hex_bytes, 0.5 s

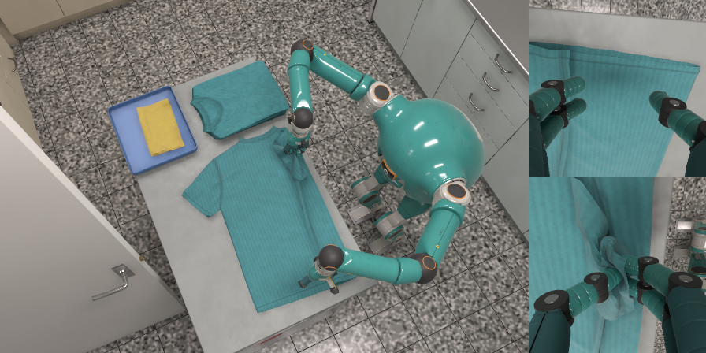R 101 1710 856, -7 100 -3, 90 8 43, 0, tips 0 -5 143, 12 8 146, -12 7 146. L 150 1632 346, -12 99 -6, -90 -13 -42, 59, tips 0 39 146, 12 -38 147, -12 -38 147. Base. Camera 1794, -1 92 40, 100 1 0

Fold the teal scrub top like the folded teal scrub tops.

83663B7236A97ED802FFF800800800800800800800800800800800800800800800866800800800800800800800800800800800800
